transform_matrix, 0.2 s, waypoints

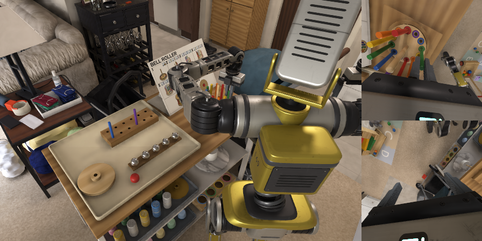R 298 -358 294, 0 0 -100, 0 100 0, 110. L 491 73 161, 0 0 -100, -57 -82 0, 11. Base. Camera -483 281 858, 74 2 -67, 3 -100 0
right matrix: -1.000 0.000 0.000 0.298 0.000 1.000 0.000 -0.358 0.000 0.000 -1.000 0.294; gripper: 0.110
left matrix: 0.821 -0.570 -0.003 0.491 -0.570 -0.821 0.002 0.073 -0.004 0.000 -1.000 0.161; gripper: 0.011
base: 0.000 0.000 0.000

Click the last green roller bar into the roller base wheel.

left matrix: 0.822 -0.570 -0.002 0.491 -0.570 -0.822 0.003 0.073 -0.003 -0.001 -1.000 0.156; gripper: 0.000
